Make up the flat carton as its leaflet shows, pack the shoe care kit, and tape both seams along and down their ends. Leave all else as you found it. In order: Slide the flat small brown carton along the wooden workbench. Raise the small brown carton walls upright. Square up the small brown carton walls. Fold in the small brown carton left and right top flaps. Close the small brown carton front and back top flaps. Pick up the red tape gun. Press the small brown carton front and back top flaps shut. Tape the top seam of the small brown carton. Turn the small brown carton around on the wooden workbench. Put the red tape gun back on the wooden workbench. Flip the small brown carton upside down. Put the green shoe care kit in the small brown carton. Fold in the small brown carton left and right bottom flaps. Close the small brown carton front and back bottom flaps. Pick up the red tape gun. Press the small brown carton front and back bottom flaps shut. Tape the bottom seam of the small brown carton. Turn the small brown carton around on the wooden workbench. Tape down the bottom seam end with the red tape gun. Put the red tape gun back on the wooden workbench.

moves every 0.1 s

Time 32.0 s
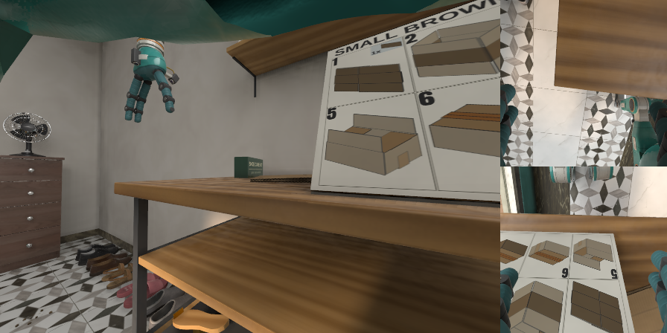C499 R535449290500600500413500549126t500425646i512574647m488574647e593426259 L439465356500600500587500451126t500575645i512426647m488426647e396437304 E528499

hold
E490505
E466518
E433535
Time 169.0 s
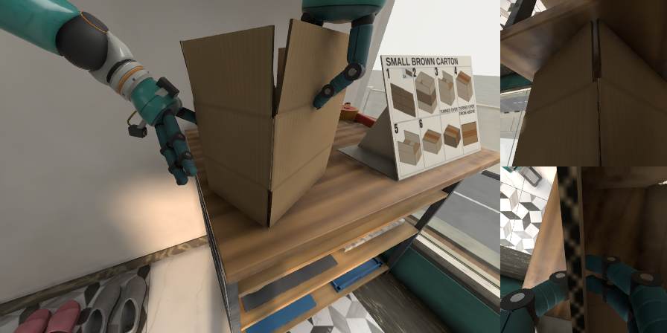C532 R525513316494600506427491568000t500492645i512507646m488507646e596462282 L480537324569572496506500600126t500596632i512397628m488396628e403454275 E497532

R500499499t500498500i500502500m500502500 L483489481499497501500e484479486
R500495499t500497500i500503500m500503500 L488487484498493503500
R502482499t500497500i500504500m500504500e501487498 L493485486498491504500
R503468499t500487500i500512500m500512500 L494485488498490505500
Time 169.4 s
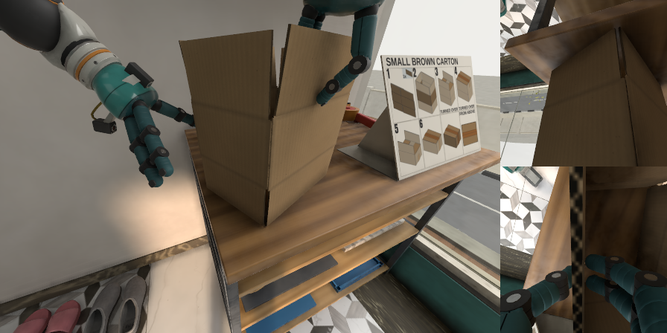C532 R525509316494600506427491568005t500488645i512511646m488510646e596460282 L474532317567574501497502600126t500596632i512397628m488396628e398444269 E497532

R502462498t500482500i500517500m500517500 L495484489498490505500
R503462498t500486500 L495485490498490505500
R503461498m500509500 L495485490498490504500
R502463498 L495485490498490504500
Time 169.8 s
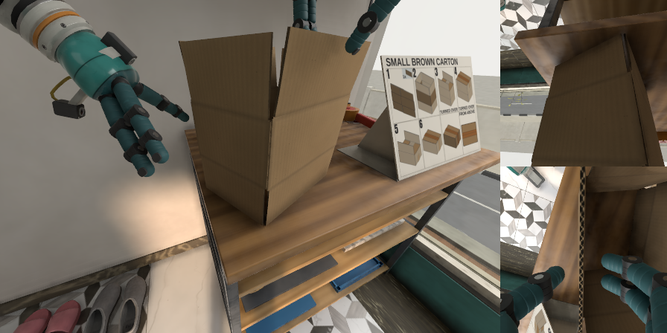C532 R526493315494600506427491568037t500472645i512526646m488526646e595451280 L472525312561579509481503598126t500596632i512397628m488396628e398432264 E497532

R501477498 L497491493499494503500
R500492499 L499497498
L500501500499500500500
hold
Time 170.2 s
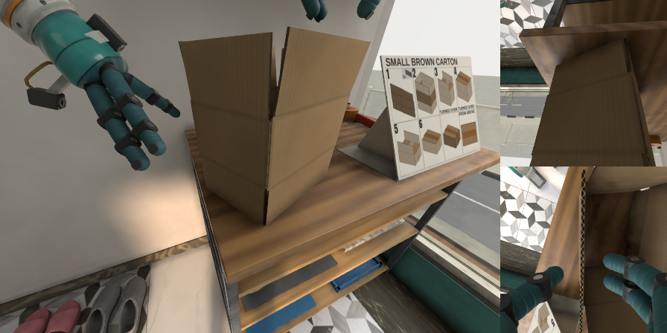C532 R526487315494600506427492568039t500471645i512527646m488528646e595449280 L471523311558580511475504597126t500596632i512397628m488396628e399427262 E497532

R500500502t500504500i500496500m500496500 L501498500t500483510i500528517m500529517
R502500513501501501500m500495500 L503495498500497502500t500474513i500534518m500535519
R503500526502501502500t500504500i500495500 L506491497499494503500i500529514
R505501532503501503500t500504500i500496500m500495500 L507489496498493503500i500515505m500515505
